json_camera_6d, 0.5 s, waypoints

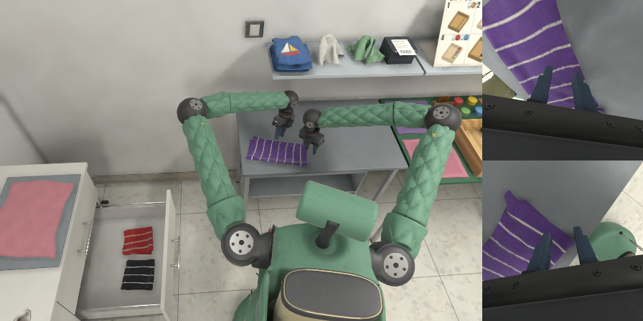R 337 -52 1715, 11 63 77, 73 47 -49, 34. L 192 -125 1778, -15 75 64, 73 -36 59, 31. Base. Camera 2120, 3 -61 -79
{"right": {"position": [0.337, -0.052, 1.715], "rotation": [0.675, -0.614, 0.410, 0.730, 0.472, -0.494], "gripper": 0.034}, "left": {"position": [0.192, -0.125, 1.778], "rotation": [-0.672, -0.553, 0.492, 0.726, -0.359, 0.587], "gripper": 0.031}, "base": [0.000, 0.000, 0.000]}

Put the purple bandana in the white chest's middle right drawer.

{"right": {"position": [0.329, -0.027, 1.700], "rotation": [0.489, -0.748, 0.450, 0.872, 0.406, -0.272], "gripper": 0.037}, "left": {"position": [0.239, -0.121, 1.777], "rotation": [-0.426, -0.650, 0.629, 0.900, -0.234, 0.367], "gripper": 0.036}, "base": [0.000, 0.000, 0.001]}
